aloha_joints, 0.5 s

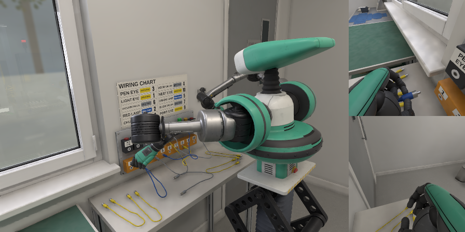R joints 125 24 -124 106 -83 109 25, 447 -197 282, 44 -30 -85, -57 -82 0, 10, tips 17 29 106, 17 65 108, 6 43 74, -10 40 66, -21 39 59. L joints 101 60 -120 114 -138 85 -11, 506 330 149, 53 -5 -84, 3 -100 8, 2, tips 17 -34 106, 18 -57 108, 7 -45 62, -10 -43 56, -22 -42 51. Torso joints 316. Base. Camera -371 810 666, 74 -61 -27, -65 -76 -5
[1.756, 1.052, -2.095, 1.996, -2.409, 1.489, -0.197, 0.02, 0.017, -0.034, 0.106, 0.018, -0.057, 0.108, 0.007, -0.045, 0.062, -0.010, -0.043, 0.056, -0.022, -0.042, 0.051, 2.173, 0.411, -2.168, 1.847, -1.453, 1.900, 0.429, 0.11, 0.017, 0.029, 0.106, 0.017, 0.065, 0.108, 0.006, 0.043, 0.074, -0.010, 0.040, 0.066, -0.021, 0.039, 0.059, 0.316, 0.000, 0.000, 0.000]

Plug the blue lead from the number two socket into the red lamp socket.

[1.790, 1.021, -2.041, 2.040, -2.334, 1.560, -0.189, 0.00, 0.018, -0.040, 0.104, 0.020, -0.050, 0.104, 0.007, -0.045, 0.062, -0.010, -0.043, 0.056, -0.021, -0.042, 0.051, 2.174, 0.412, -2.168, 1.847, -1.453, 1.900, 0.429, 0.11, 0.017, 0.029, 0.107, 0.017, 0.066, 0.108, 0.006, 0.044, 0.074, -0.010, 0.040, 0.066, -0.021, 0.040, 0.059, 0.316, 0.000, 0.000, 0.000]
